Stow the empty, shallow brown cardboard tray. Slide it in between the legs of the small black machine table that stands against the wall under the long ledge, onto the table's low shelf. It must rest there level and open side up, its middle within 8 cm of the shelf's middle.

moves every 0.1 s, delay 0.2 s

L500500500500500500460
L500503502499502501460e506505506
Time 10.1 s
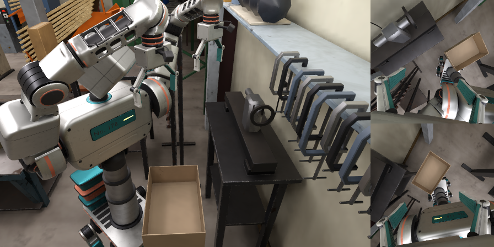C535 R475594429500600500432500427144e407564395 L524594501500600500432500427144e484566565

L500508506498505502460e514514514
L500515512496509503460e520523524
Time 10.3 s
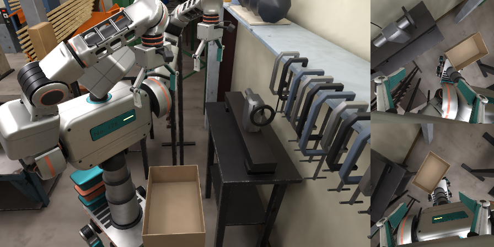C535 R475594429500600500432500427144e407564395 L524594501500600500432500427144e484566565

L500521517494513504460e521530531
L500526519492516505460e519534534
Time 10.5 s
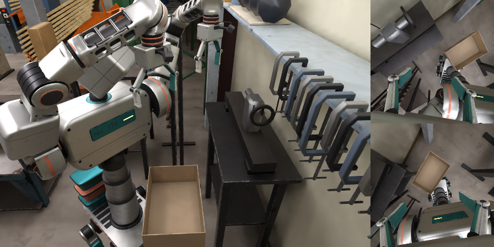C535 R475594429500600500432500427144e407564394 L524595502499600499430498429103e485567566

L500531520491519506463e515536535
L500534518491521506500
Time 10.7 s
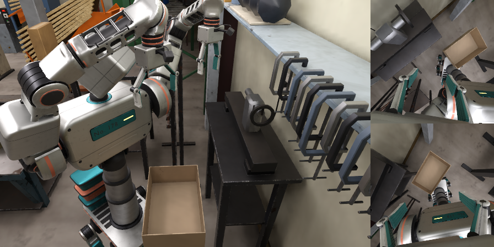C535 R475594429500600500432500427144e407564395 L524598505497600495425494434073e489572571

L500535517491521505500
L500535514490522505500
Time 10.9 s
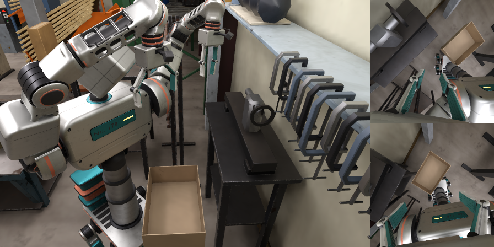C535 R475594429500600500432500427144e407564395 L524604508492599490418488443049e492578577

L499536511490522504500
L499536507490522504500
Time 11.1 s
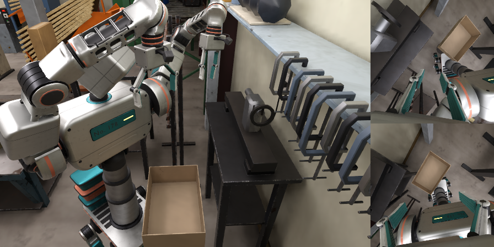C535 R475594429500600500432500427144e407564395 L524609511488598486413483455049e495584582

L499536504491522504500
L498536502491522504500
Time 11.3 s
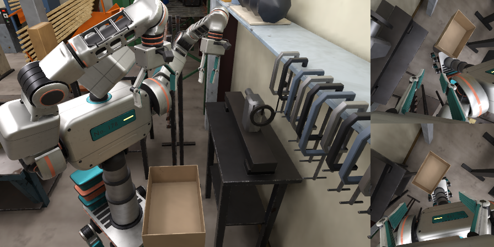C535 R475594429500600500432500427144e407564395 L524615513484597482408478467049e498592587

L498536499491522503500e524545509
L497536496491522503500e524545506
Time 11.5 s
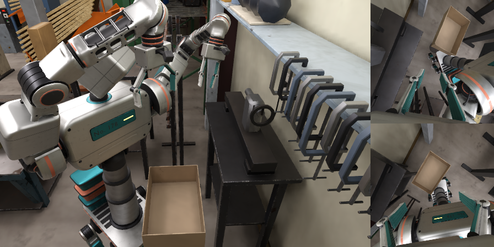C535 R475594429500600500432500427144e407564395 L524621513479595479405475480049e502600590

L496535493491522503500e524543502
L495535490491522503500
